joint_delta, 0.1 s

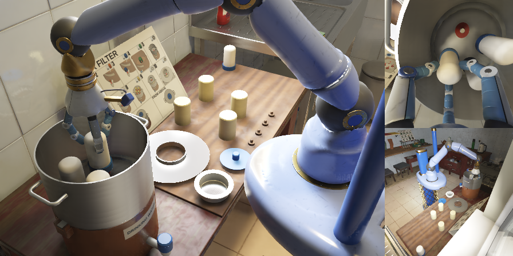R joints -48 36 -11 79 6 65 -61, 467 351 261, 1 0 -100, -14 99 -1, 44, tips 0 -29 146, 27 15 146, -26 15 146. Torso joints 585. Base. Camera -144 671 805, 54 -57 -62, -73 -68 -1

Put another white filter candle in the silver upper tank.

R501500500505500495499485t500511496i486491494m513493495 B500500500
